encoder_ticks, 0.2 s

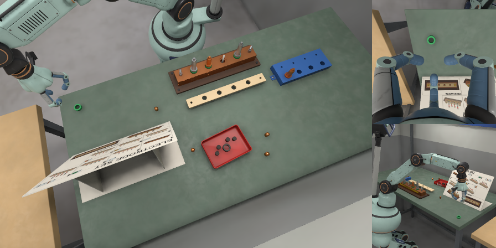R joints 60 35 58 10 82 -130, 313 -509 146, 1 1 -100, 35 94 1, 44, tips 0 -30 133, 26 15 133, -26 15 133. Torso joints 166. Base. Camera 717 -91 760, -30 4 -95, 19 98 -2
2730,2442,2710,2167,2981,564,44,0,-30,133,26,15,133,-26,15,133,166,0,0,2048

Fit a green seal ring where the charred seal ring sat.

2729,2461,2772,2168,2897,552,44,0,-30,133,26,15,133,-26,15,133,166,0,0,2048
